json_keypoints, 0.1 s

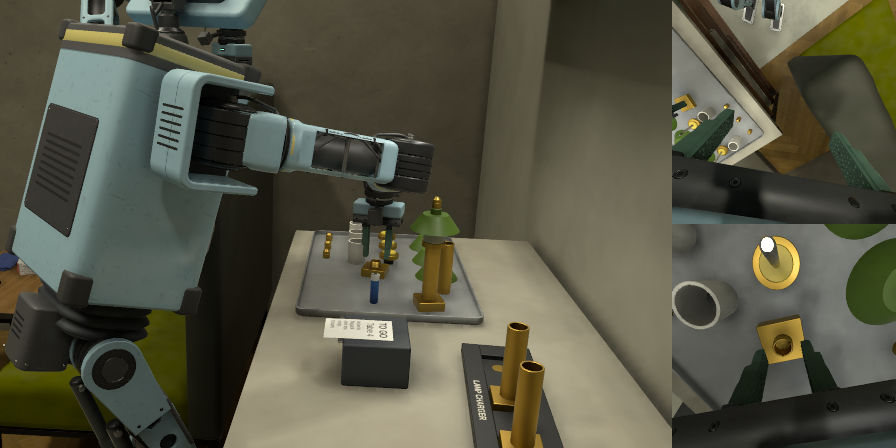R 529 -104 879, 0 0 -100, 56 -83 0, 39. L 353 249 1213, 0 0 -100, 0 100 0, 110. Base. Camera -516 -1195 1382, 62 73 -28, 77 -64 4
{"right": {"points": [528.9, -103.9, 999.2, 512.4, -79.8, 879.1, 545.8, -128.6, 879.3]}, "left": {"points": [353.3, 248.9, 1332.9, 353.3, 313.9, 1212.9, 353.3, 183.9, 1212.9]}, "base": [0.0, 0.0, 0.000]}

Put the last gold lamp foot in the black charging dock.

{"right": {"points": [529.4, -103.7, 993.7, 513.0, -79.5, 873.7, 546.4, -128.3, 873.8]}, "left": {"points": [353.5, 249.0, 1332.5, 353.5, 314.0, 1212.5, 353.5, 184.0, 1212.5]}, "base": [0.0, 0.2, 0.000]}
